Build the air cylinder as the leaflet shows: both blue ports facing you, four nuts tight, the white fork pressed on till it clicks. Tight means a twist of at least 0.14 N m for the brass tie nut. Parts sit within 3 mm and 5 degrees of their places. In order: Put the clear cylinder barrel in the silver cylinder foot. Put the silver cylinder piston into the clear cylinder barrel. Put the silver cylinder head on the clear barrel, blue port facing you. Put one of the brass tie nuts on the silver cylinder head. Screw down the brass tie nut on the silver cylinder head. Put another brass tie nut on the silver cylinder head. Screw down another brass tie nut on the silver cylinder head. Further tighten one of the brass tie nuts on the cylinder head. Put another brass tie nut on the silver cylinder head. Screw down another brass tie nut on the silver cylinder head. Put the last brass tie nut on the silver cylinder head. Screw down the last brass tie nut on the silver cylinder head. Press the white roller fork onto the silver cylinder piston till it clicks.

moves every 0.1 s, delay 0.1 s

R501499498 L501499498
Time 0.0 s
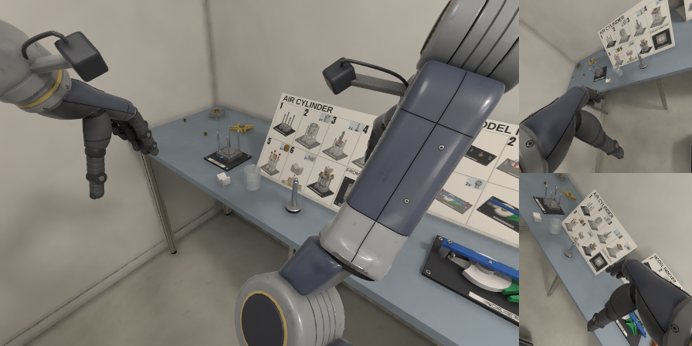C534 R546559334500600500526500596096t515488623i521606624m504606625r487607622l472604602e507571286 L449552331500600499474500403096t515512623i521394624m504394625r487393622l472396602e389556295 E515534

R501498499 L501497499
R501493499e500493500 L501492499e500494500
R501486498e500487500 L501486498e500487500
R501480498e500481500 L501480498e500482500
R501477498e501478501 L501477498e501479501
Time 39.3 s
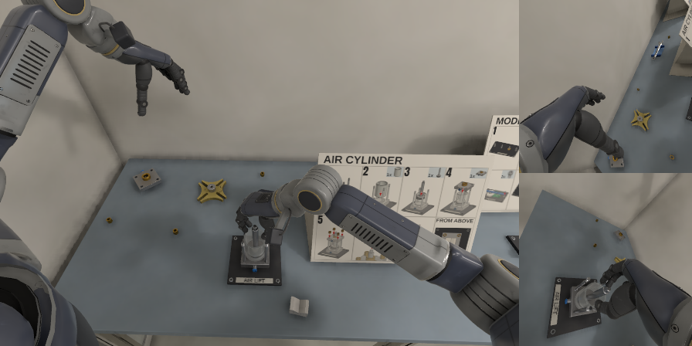C545 R497635335497600500415498552034t515522625i524571625m506571625r490541561l478540555e587598283 L446573381500600500439500420096t515512623i521394624m504394625r487393622l472396602e396564305 E515545

Ri499500500r500500502l501499504
Rr500500502
Rr500500502
Rr500500502l500500501
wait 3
Rr500500501
R502500498
hold
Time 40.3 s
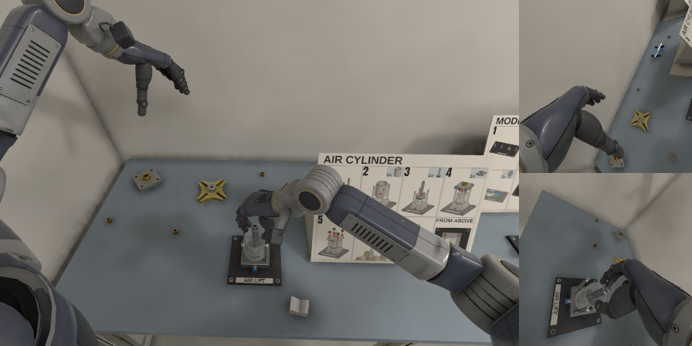C545 R497635335497600500415498552034t515522625i523571625m506571625r490541566l479539560e587598283 L446573381500600500439500420096t515512623i521394624m504394625r487393622l472396602e396564305 E515545

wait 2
R500499499
Li501500500r500508501l500501501
Li502500500m501500500r500538496l502520507
Lm502500500r502563471l505552499
Li502500500r502555450l507563472
Lr502529451l505544452
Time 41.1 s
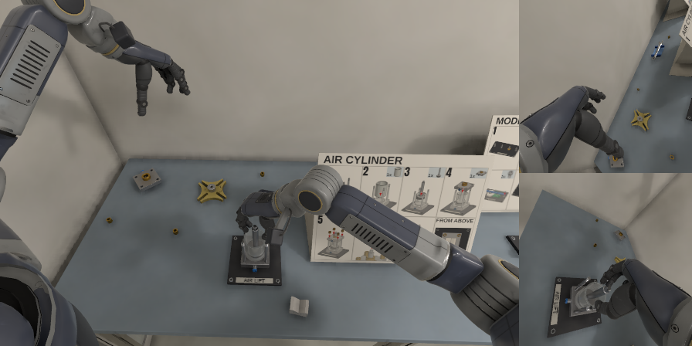C545 R497635335497600500415498552034t515522625i523571625m506571625r490541566l479539560e587599283 L446573381500600500439500420096t515512623i523395624m505394625r487431617l473418609e396564305 E515545

Lr501506471l502515459
Ll500500481
Lr501499497l500499495
R501492499 Lt500492501i500511501m500508500r500500498l501500498
R502478498 Lt500488501i500515501m500512500
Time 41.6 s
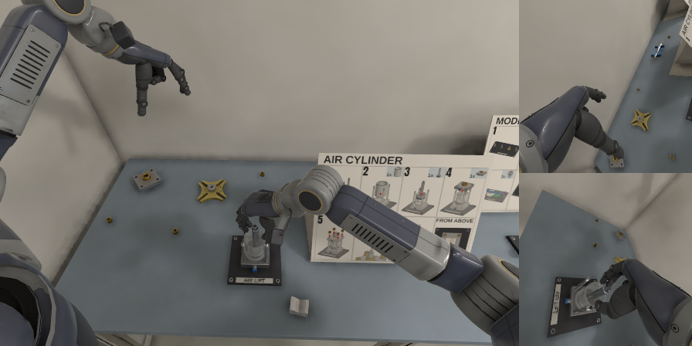C545 R497635335497600500415498552034t515522625i523571625m506571625r490541566l479539560e587599283 L446573381500600500439500420096t515512623i524395624m506394625r490460567l478461561e396564305 E515545

R511471495500502500500 L497505500500496500500t500488501i500514500m500512500
R527473489500506499500 L491515503500489500500t500488500i500511500m500512500
R541480484500509499500e530496481 L487523506500484500500t500487500i500512500m500512500
R547485482500510500500e533499474 L486526507500483500500t500487500i500506500m500512500
R549489481500510499500e532502469 L486527507500482500500t500495500i500505500m500505500
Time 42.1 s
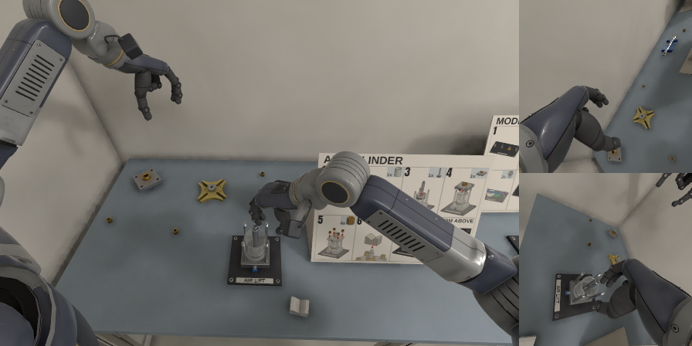C545 R507623331498600500419498559034t515522625i523571625m506571625r490541566l479539560e595595280 L442579383500600500451500413067t515495624i524415625m506411625r490460566l479461560e394567303 E515545

R550490481499511499500e529503466 L484527507501481500500t500496500i500502500m500505500
R549490481499511499500e526502464 L484526508501482500500t500497500i500503500m500502500
R549490481499511499500e524501463 L484527508500482500500t501486499i499508500m500507499r500499498l500499498
R549489481499511499500e521500462 L484527507500482501500t500498500i500502500m500502500r500499500l500500499
R549488482499511499500e518500462 L484527507500482501500t500501500i500499500r500500501l501500500
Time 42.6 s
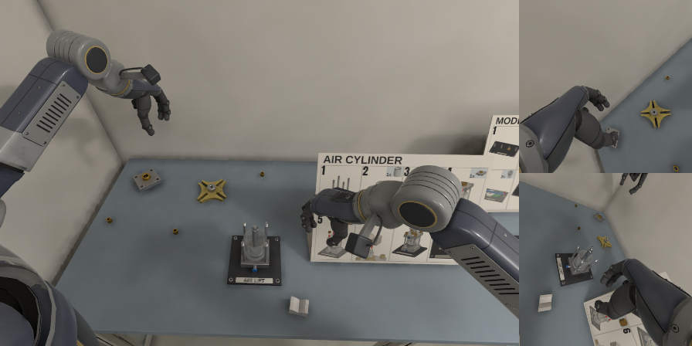C545 R534617322499600500433499574034t515522625i523571625m506571625r490541566l479539560e611596261 L433594388501600500484500401049t515484624i524422625m506420625r490460565l479461559e392574300 E515545

R549485482500510499500e516498462 L485526508501481500500l500500501
R548483482500510499500e514496463 L485527507501481500500
R547482482499511500500e511494465 L485528507500482500500
R547481482499511500500e509494465 L485528507500482501500t500501500
R547481483500510500500e506494467 L486528507500482501500
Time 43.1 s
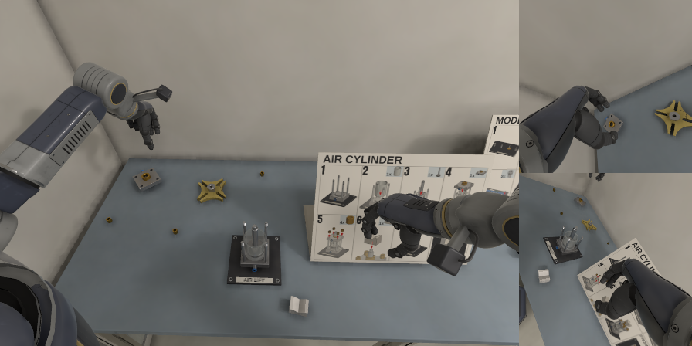C545 R560608312500600500450499586034t515522625i523571625m506571625r490541566l479539560e619595239 L424610393501600500519500402049t515485624i524421625m506421625r490460566l478461560e393580299 E515545

R547481483500510500500 L486528507501482500500
R546481483499511500500 L486528507501482500500
R543481483499510499500 L486528506500482500500e510507508
R537484486500508499500 L487528506500481500500e511505510
R529488489500507500500 L486529507500481501500
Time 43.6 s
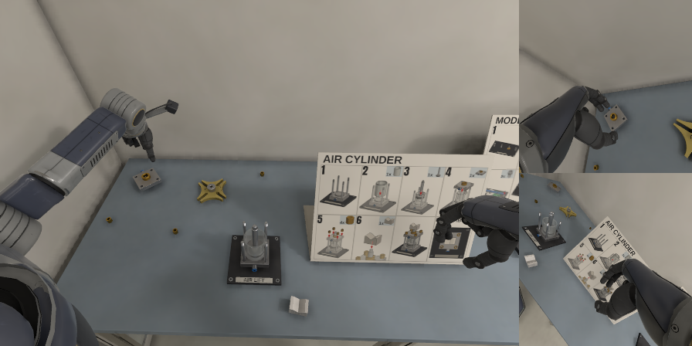C545 R585598303500600500468500595034t515522625i523571625m506571625r490541566l479539560e621593222 L416626397501600500551500414050t515486624i524421625m506421625r490460566l478461560e397586302 E515545

R519492492499505500500 L486529507500482501500
R508496496 L486529507500482500500
L485528507501482500500
L483525508501482501500
L481521509500483500500
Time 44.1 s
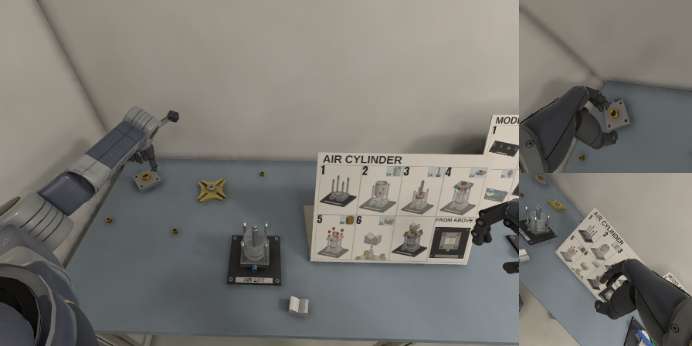C545 R594594300500600500475500597034t515522625i523571625m506571625r490541566l479539560e621591218 L408642401500600500578500437050t515486624i524421625m506421625r490460566l478461560e406590308 E515545

L482516509500485500500
L486509507501489500500
L494503502
L499499499500499501500
L500499498500500501500
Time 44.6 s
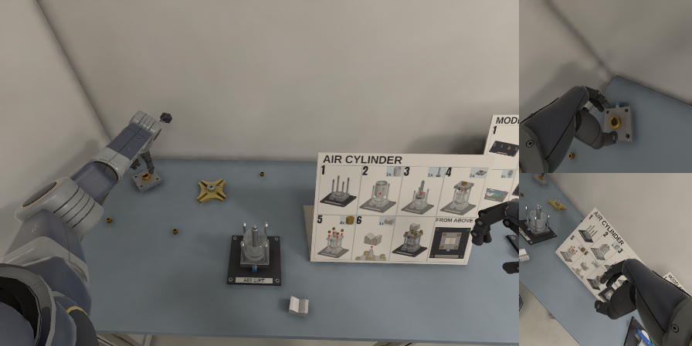C545 R593595300500600500475500597034t515522625i523571625m506571625r490541566l479539560e621591218 L401650405501600500590500457050t515486624i524421625m506421625r490460566l478461560e415589315 E515545

L500499499
hold
hold
R500500500 L500499500
hold
R499500499
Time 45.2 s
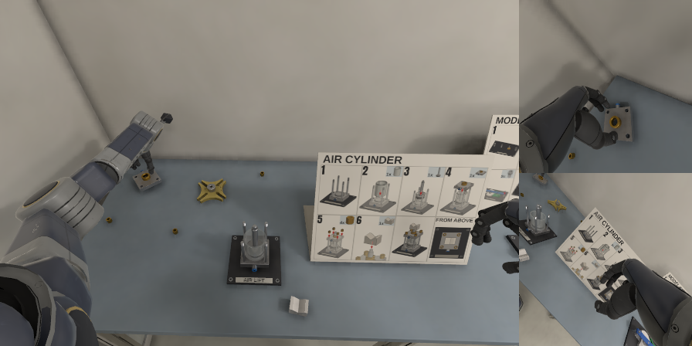C545 R594595300500600500475500597034t515522625i523571625m506571625r490541566l479539560e621591218 L401650406500600500590500457050t515486624i524421625m506421625r490460566l478461560e415589315 E515545

hold
hold
L498509498
L497518497
L498518497
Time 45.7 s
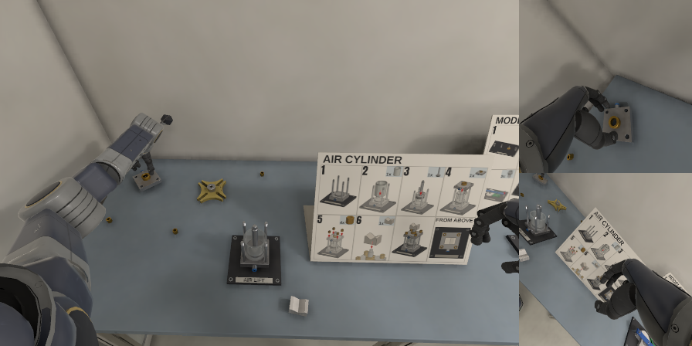C545 R593595300500600500475500597034t515522625i523571625m506571625r490541566l479539560e621591218 L400653406500600500590500457050t515486624i524421625m506421625r490460566l478461560e416589316 E515545

L499513498
L500508499
L500504499
L500503499
L500504498
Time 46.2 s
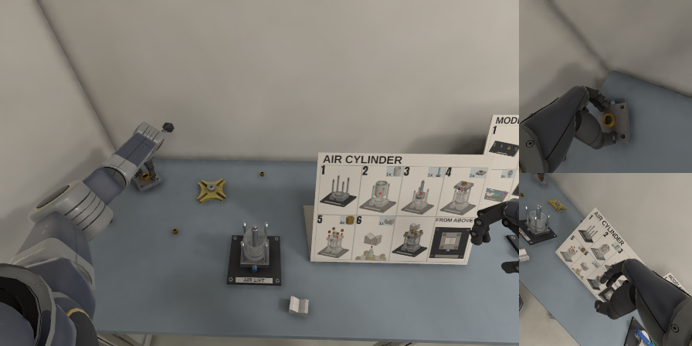C545 R593595300500600500475500597034t515522625i523571625m506571625r490541566l479539560e621591218 L400658405500600500590500457050t515486624i524421625m506421625r490460566l478461560e418592316 E515545

hold
Lm501499500
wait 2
L500501499t500495500i500505500m500505500
L500499499
Li500505500
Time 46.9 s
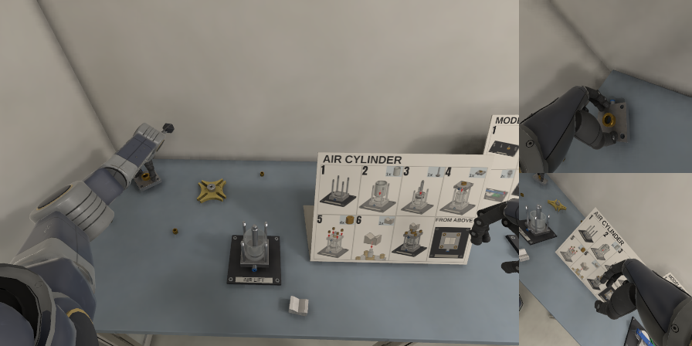C545 R593595300500600500475500597034t515522625i523571625m506571625r490541566l479539560e621591218 L400659406500600500590500457049t515485624i524422625m507421625r490460566l478461560e418592316 E515545

Lt500496500i500505500m500505500
Lt500496500i500505500m500505500
Li500505500
Lt500496500i500505500m500505500
Lt500496500i500505500m500505500
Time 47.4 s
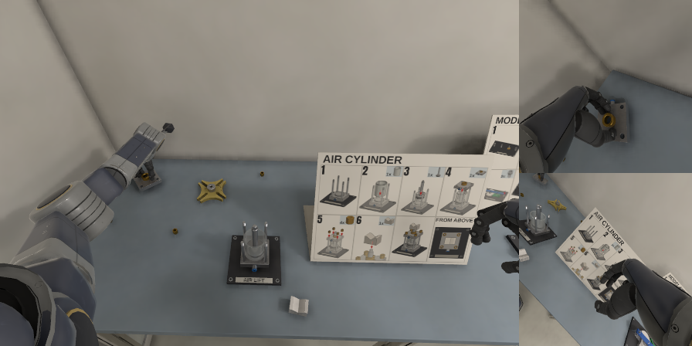C545 R593595300500600500475500597034t515522625i523571625m506571625r490541566l479539560e621591218 L400659405500600500590500457034t515479624i524430625m506430625r490460566l478461560e418592316 E515545

Lt500496500i500505500m500505500
Lt500495500i500505500m500505500
Lt500495500i500505500m500505500
Lt500495500i500501500m500501500
L500497498t500496499i500503499m500502499r500500499
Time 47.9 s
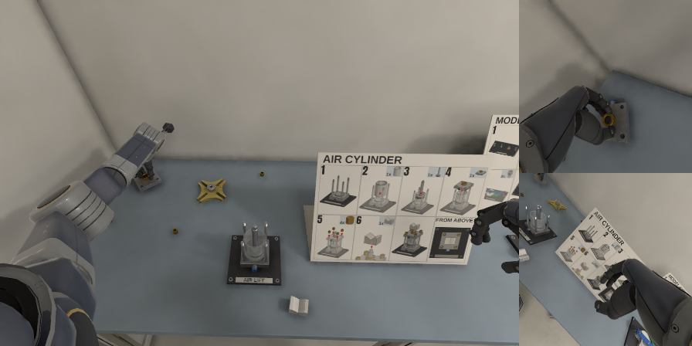C545 R593595300500600500475500597034t515522625i523571625m506571625r490541566l479539560e621591218 L400659406500600500590500457024t515475625i524436626m506436626r490460566l478461560e418592316 E515545

L500485498t501489497i499505498m500505498r500500497l501500498e493492500
L501471498500501500500t501484495i498509497m499509496
L503463497500507500500t501483495i499509498m499509497r500500497l501500497
L506464494500514500500r500500497l501500497
L507469492500517500500t499508504i501497502m501498503r500500503l500500502
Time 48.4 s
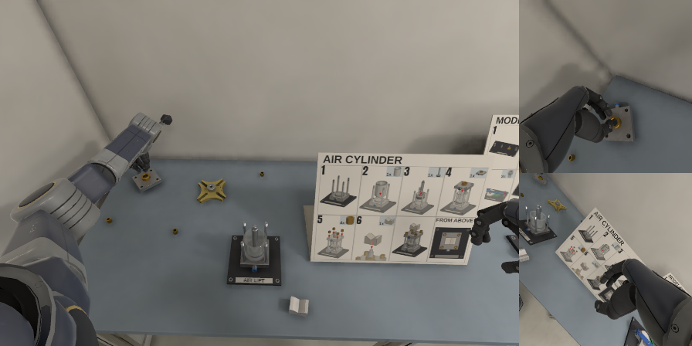C545 R593595300500600500475500597034t515522625i523571625m506571625r490541566l479539560e621591218 L400649405500600500588500453002t516460621i522444623m506444622r490460564l479461558e412589314 E515545

L509475492500518500500t499508504i501499502m501499503
L509478493500519500500t499506504i501500502m501500503
L509478493500519499500t499498501i500504500m500504500l500500501e483494487
L509478492500519499500t500496501i500506500m500505500
L509478492500519500500t500494500m500505500
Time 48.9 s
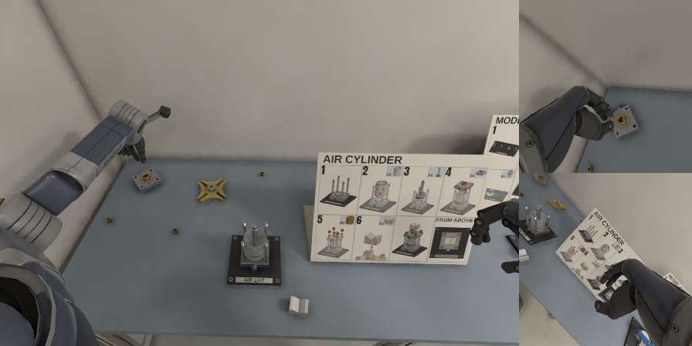C545 R593595300500600500475500597034t515522625i523571625m506571625r490541566l479539560e621591218 L405634402500600500567500426005t515464624i524445626m507445626r490460566l479461559e401587305 E515545

L508478492500519500500t500495500
L508478492500518500500t500495499i499503499m500502499r500500499
L509478493499518500500t501489496i498505498m499505497r500500498l500500498
L510478493499519499500t501485494i498507497m499507496r500500497l501500497
L510480492500519499500t502483493i498508497m499508496r500500497e492492493
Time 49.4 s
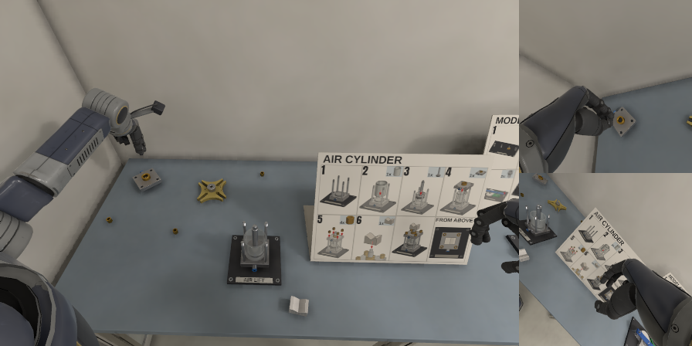C545 R593595300500600500475500597034t515522625i523571625m506571625r490541566l479539560e621591218 L410623398499600500537500407000t515459624i523450625m507449625r490460566l478461559e395585299 E515545

L510483490500518500500m499508496r500500497l501499497
L513486489500519500500i498508497r500500497
L514488489500519500500r500500497l500500498
L515491488500519500500r500500497l500500498
L516493487500518499500r500499497l500500498
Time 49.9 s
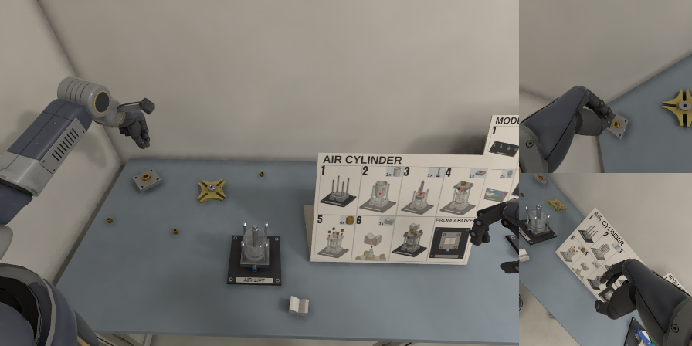C545 R593595300500600500475500597034t515522625i523571625m506571625r490541566l479539560e621591218 L417614393499600500501500400000t515457624i524451625m506451624r490460561l479460555e391583295 E515545

L517496486500518499500r500499497l500499498
L519498485500519500500l500499498e498502496
L519500485500519500500r500499498e498501497
L519500485500519500500l500499499
L520500484499518500500r500499499l500499499
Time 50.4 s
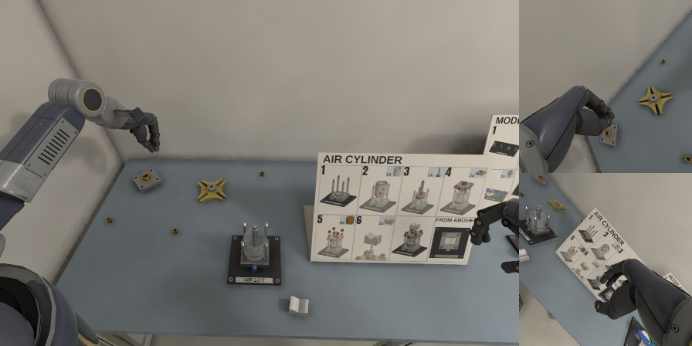C545 R593595300500600500475500597034t515522625i523571625m506571625r490541566l479539560e621591218 L426612386500600501466500406000t515456624i524451625m506451624r490459557l478459552e390584292 E515545

L520499485499518500500r499499499
L520499485500519499500r499498499
L520499485500519499500
L519500484500519500500
L519500485500518500500e503500504
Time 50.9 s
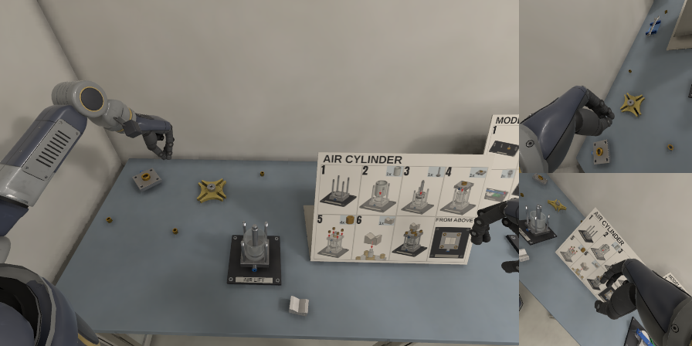C545 R593595300500600500475500597034t515522625i523571625m506571625r490541566l479539560e621591218 L437612378500600500436500424000t515456624i524451625m506451624r490457556l478458551e391586292 E515545

L519499485500518500500e503499505
L519499485500519500500e504499507
L519500485499519500500
L519500485499518500500
L519499485500518500500
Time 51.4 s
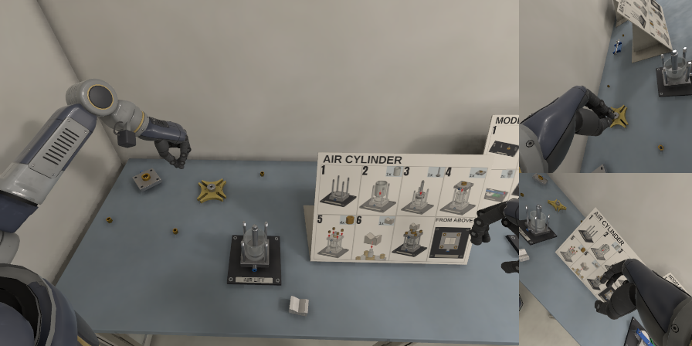C545 R593595300500600500475500597034t515522625i523571625m506571625r490541566l479539560e621591218 L449613370500600500411500454000t515456624i524451625m506451624r490457556l478458551e393587296 E515545

L520499485500519500500
L519499484500519500500
L519500485500518500500
L519500485500518500500e507496511
L520499485499519499500
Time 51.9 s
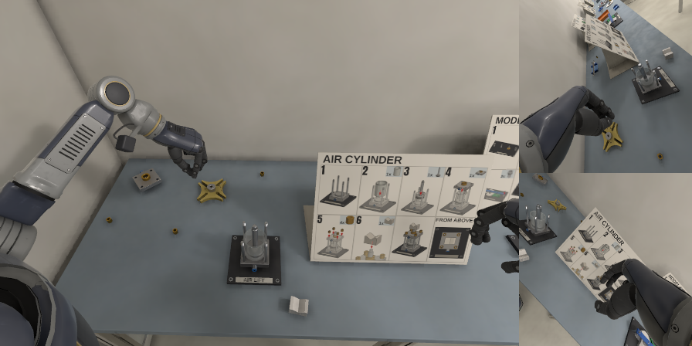C545 R593595300500600500475500597034t515522625i523571625m506571625r490541566l479539560e621591218 L458612363499600501401500484000t515456624i524451625m506451624r490457556l478458551e396588300 E515545

L519499485499519500500
L519500485500518500500
L519500485500518500500
L519500484500519500500
L519499484500519500500
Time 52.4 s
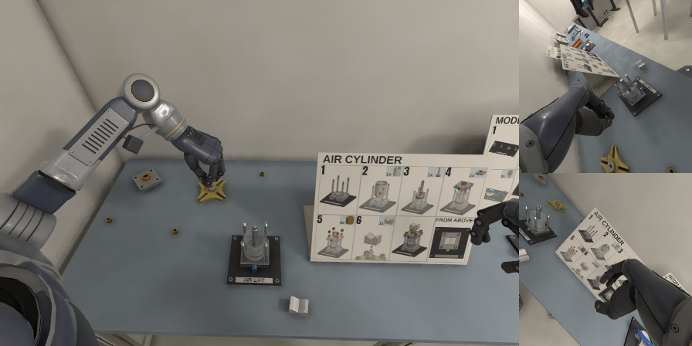C545 R593595300500600500475500597034t515522625i523571625m506571625r490541566l479539560e621591218 L469613355500600500402500520000t515456624i524451625m506451624r490457556l478458551e401587306 E515545

L519499485500519500500e513495514
L519501485499518500500e514495514
L519502485499518500500e515497513
L518502485500519500500
L518504486500519500500
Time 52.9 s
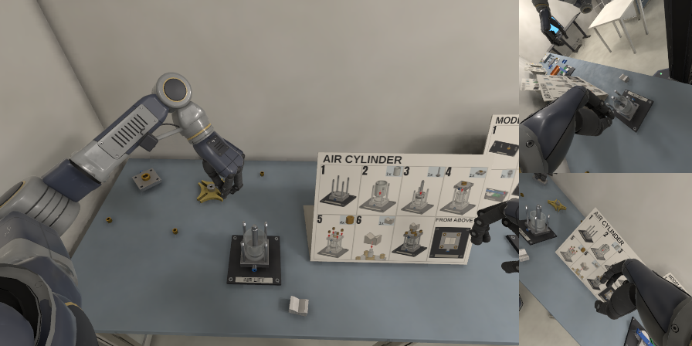C545 R593595300500600500475500597034t515522625i523571625m506571625r490541566l479539560e621591218 L480613347500600500415500553000t515456624i524451625m506451624r490457556l478458551e408585313 E515545

L518506486500518500500
L518507486500518500500
L518507485500519500500e518496511
L518507485500519499500e517487513
L516507486500518500500e516489511
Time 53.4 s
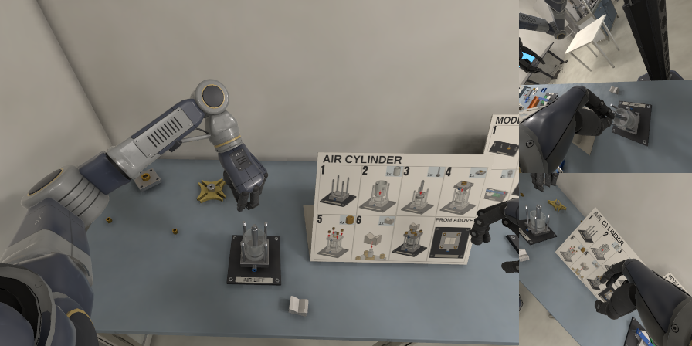C545 R593595300500600500475500597034t515522625i523571625m506571625r490541566l479539560e621591218 L490616339500600500439500579000t515456624i524451625m506451624r490457556l478458551e418584319 E515545

L514507488500515500500e518496509
L509504493500509500500e512499505
L502501497
hold
hold
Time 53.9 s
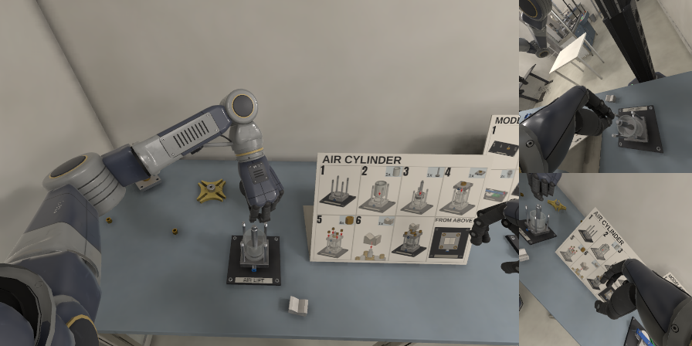C545 R593595300500600500475500597034t515522625i523571625m506571625r490541566l479539560e620591218 L496619335500600500458500591000t515456624i524451625m506451624r490457556l478458551e425582323 E515545

hold
hold
L496490501500497500500t501489496i498504498m500503498r500500501
L492482504500493500500t500505500i500492501m501490501r500502503l500500502e490486500
L487486508500488499500t500524502i502475502m501477502r500501505l501503505e482483497
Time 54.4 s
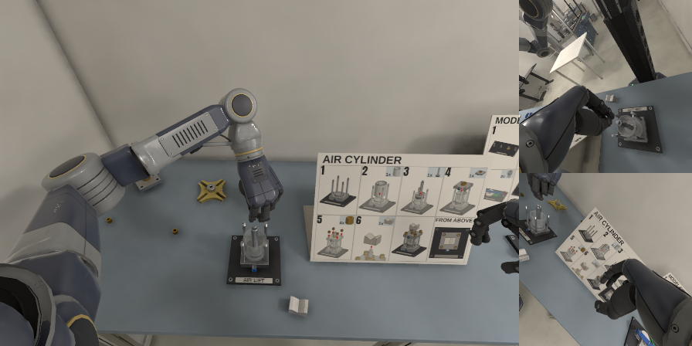C545 R593595300500600500475500597034t515522625i523571625m506571625r490541566l479539560e620591218 L496618335499600500456500590000t515457624i524451625m506451624r490457556l478458551e424581323 E515545

L482495512500484499500t501525502i501475501m501473502r500502506l501503507e478491492
L479499513500482500500t500524500i500483499m500479500l501502506
L479500513500481500500i498489498m500489499r500500502
L480500513500481500500r500500502
L481499513500482500500r500500502l500500501
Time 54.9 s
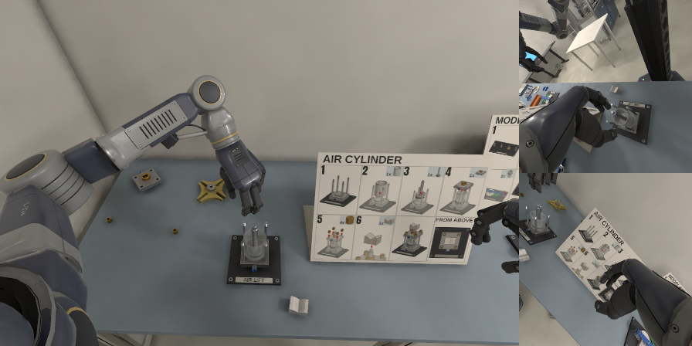C545 R593595300500600500475500597034t515522625i523571625m506571625r490541566l479539560e621591218 L487614342500600500432500573045t515483625i524425626m506422626r490459563l479461558e413577318 E515545

L481499513500482500500e483500488
L481500513500482500500r500500502e483499487
L480500513501482500500
L480500512501482500500e487506487
L480499512500482500500e489509487
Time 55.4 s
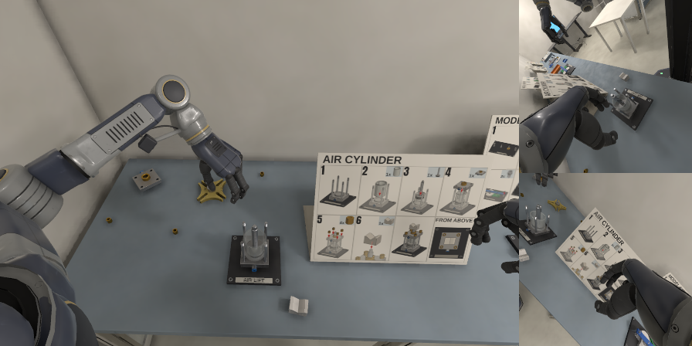C545 R593595300500600500475500597034t515522625i523571625m506571625r490541566l479539560e621591218 L475614350500600500409500543050t515485624i523421625m507421625r490459566l478461559e402579309 E515545

L481499513500482500500e489504488
L481500513500481500500
L481500513500481500500
L481499513501482500500
L481499512501482500500
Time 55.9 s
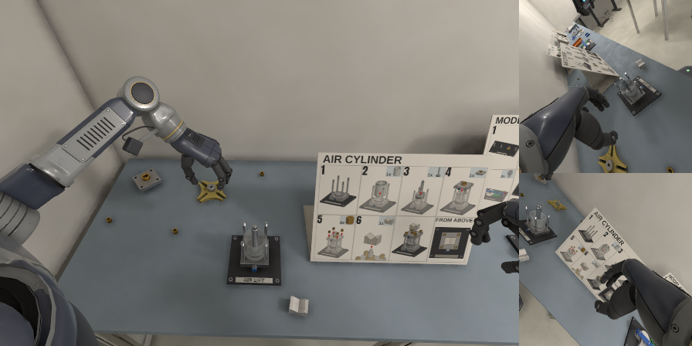C545 R593595300500600500475500597034t515522625i523571625m506571625r490541566l479539560e621591218 L466614357500600499401500512050t515485624i523420625m507421625r490459566l478461559e397581304 E515545

L481499512500482500500
L481499513500482500500e492498490
L481499513501482500500e492498490
L481500512501482500500e492498490
L481500512500482500500
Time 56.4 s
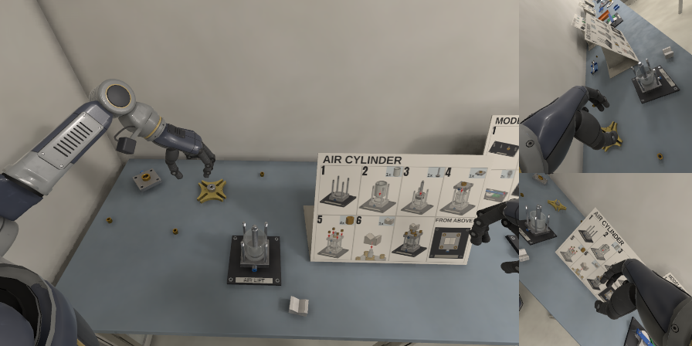C545 R593595300500600500475500597034t515522625i523571625m506571625r490541566l479539560e621591218 L456614365500600500403500477050t515485624i523420625m507421625r490459566l478461559e392581298 E515545

L480499513500482500500
L480499513500482500500
L481499513500481500500
L482499512501481501500
L481499512501482501500e495493495
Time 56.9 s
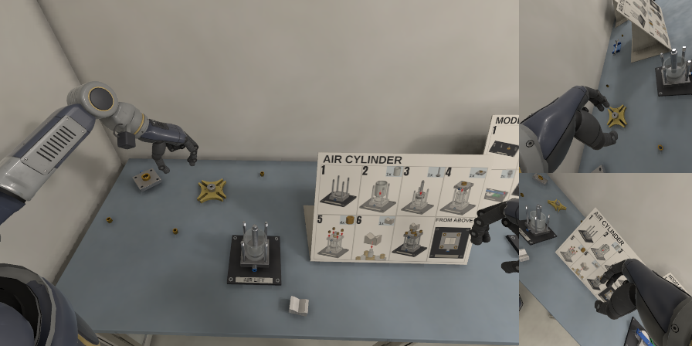C545 R593595300500600500475500597034t515522625i523571625m506571625r490541566l479539560e621591218 L445614372501600499416500445050t515485624i523420625m507421625r490459566l478461559e389580293 E515545

L481499512500482500500
L481499513500482500500
L481500513501482500500
L481500513501482500500
L481499513500482500500
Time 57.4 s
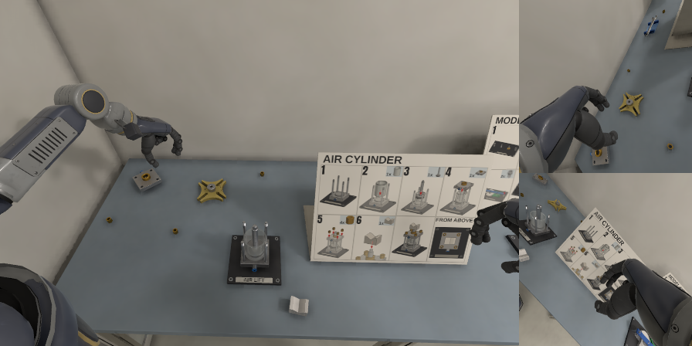C545 R593595300500600500475500597034t515522625i523571625m506571625r490541566l479539560e621591218 L435614380500600500440500420050t515485624i523420625m507421625r490459566l478461559e387578291 E515545

L481499512500482500500e499492502
L482499512500482501500
L481499513500481501500
L482500513501481500500
L482501512501482500500
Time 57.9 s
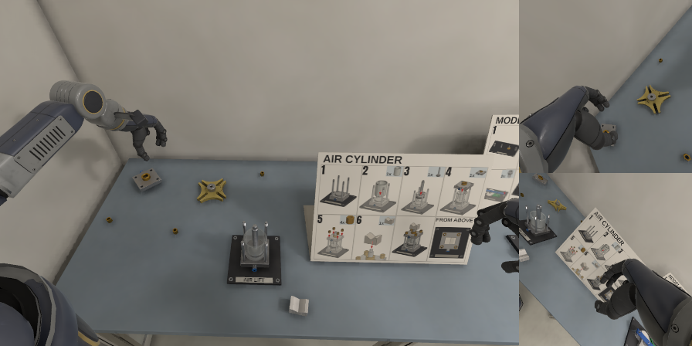C545 R593595300500600500475500597034t515522625i523571625m506571625r490541566l479539560e621591218 L424614388500600499471499404050t515485624i523420625m507421625r490459566l478461559e387575292 E515545

L483503511500482500500
L484505510500482500500e503494507
L486508509500482501500
L487510509501482501500
L488513508501481500500
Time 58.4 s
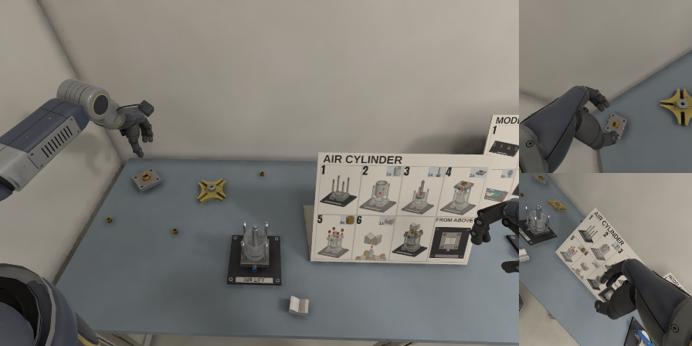C545 R593595300500600500475500597034t515522625i523571625m506571625r490541566l479539560e621591218 L415617394500600500506500400050t515485624i523420625m507421625r490459566l478461559e388573295 E515545

L490516506500482500500
L491519505500482500500
L492520505500482500500
L491520505500481500500e510503512
L492520505500481501500
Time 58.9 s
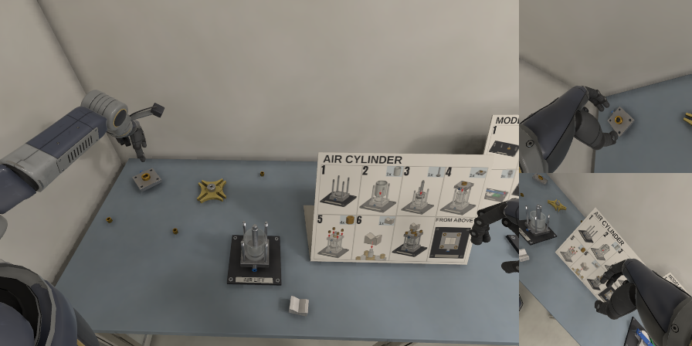C545 R593595300500600500475500597034t515522625i523571625m506571625r490541566l479539560e621591218 L409628399501600500543499410050t515485624i523420625m507421625r490459566l478461559e393576301 E515545

L492519506501482501500
L492520505500482500500
L491520505500482500500
L491520505500482500500
L491520505500482500500
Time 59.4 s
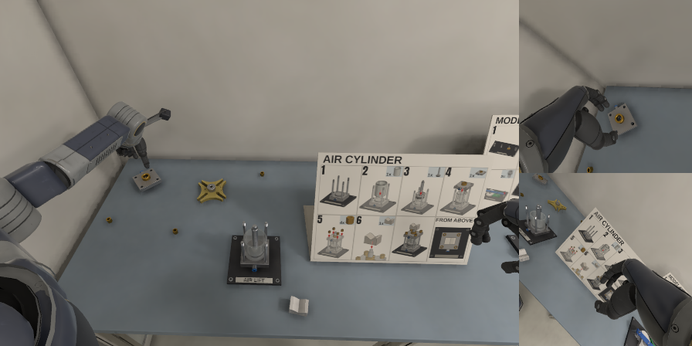C545 R593595300500600500475500597034t515522625i523571625m506571625r490541566l479539560e621591218 L405638402500600500569500428050t515485624i523420625m507421625r490459566l478461559e399580307 E515545

L492520505500482501500
L493519505500482501500
L493517504501484500500
L496510502501490500500
hold
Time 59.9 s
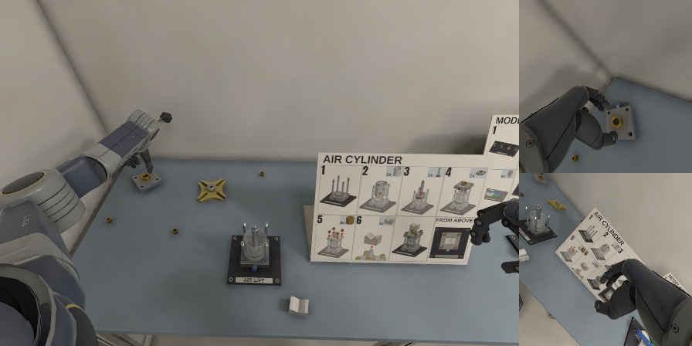C545 R593595300500600500475500597034t515522625i523571625m506571625r490541566l479539560e621591218 L400649405500600500589500454050t515485624i523420625m507421625r490459566l478461559e411583315 E515545

hold
hold
hold
hold
L500509498501500502500
